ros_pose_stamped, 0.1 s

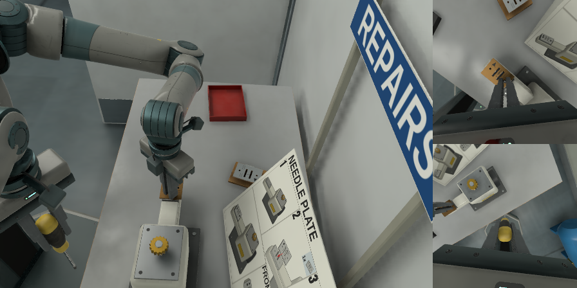R 397 -139 291, 0 0 -100, -42 -91 0, 29. L 511 109 123, 0 1 -100, 90 -44 0, 8. Base. Camera 724 -343 870, -15 64 -75, 96 27 4
right_pose: {position: {x: 0.3970, y: -0.1390, z: 0.2912}, orientation: {x: 0.976, y: -0.218, z: 0.000, w: 0.000}}
right_gripper: {position: 0.0288}
left_pose: {position: {x: 0.5109, y: 0.1093, z: 0.1225}, orientation: {x: -0.848, y: -0.530, z: -0.003, w: 0.004}}
left_gripper: {position: 0.0082}
base: {forward: 0.0000, left: 0.0000, turn_left: 0.000}

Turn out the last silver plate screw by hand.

right_pose: {position: {x: 0.3967, y: -0.1390, z: 0.2917}, orientation: {x: 0.976, y: -0.218, z: 0.000, w: 0.001}}
right_gripper: {position: 0.0000}
left_pose: {position: {x: 0.5105, y: 0.1091, z: 0.1226}, orientation: {x: -0.848, y: -0.530, z: -0.003, w: 0.004}}
left_gripper: {position: 0.0232}
